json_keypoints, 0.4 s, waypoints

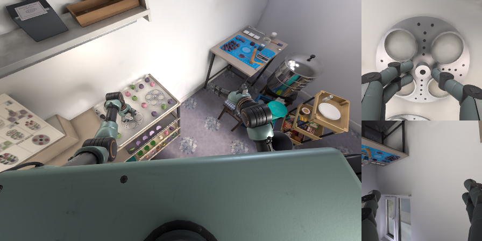R 499 -270 1199, 91 0 -42, 0 100 0, 126, tips 0 -75 146, 12 74 147, -12 74 147. L 539 329 878, 0 0 -100, -83 55 0, 27, tips 0 24 145, 12 -21 146, -12 -21 146. Base. Camera 114 -5 1658, 43 -3 -90, -7 -100 0
{"right": {"points": [390.7, -270.0, 1250.0, 499.6, -342.9, 1199.3, 499.3, -196.8, 1199.2], "thumb": [0.0, -74.9, 145.6], "index": [11.5, 73.6, 146.7], "middle": [-11.5, 73.6, 146.7]}, "left": {"points": [538.1, 328.7, 997.7, 519.0, 342.3, 877.7, 558.3, 316.1, 877.8], "thumb": [0.0, 23.5, 145.1], "index": [11.5, -20.9, 145.9], "middle": [-11.5, -20.8, 145.8]}, "base": [0.0, 0.0, 0.000]}

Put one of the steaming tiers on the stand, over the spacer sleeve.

{"right": {"points": [391.3, -270.0, 1249.6, 500.2, -342.9, 1198.8, 499.9, -196.8, 1198.7]}, "left": {"points": [537.1, 328.9, 994.7, 518.5, 341.8, 874.8, 555.7, 317.0, 874.6], "thumb": [0.0, 20.5, 145.1], "index": [11.5, -18.8, 146.9], "middle": [-11.5, -18.8, 146.8]}, "base": [-0.1, 0.2, 0.000]}
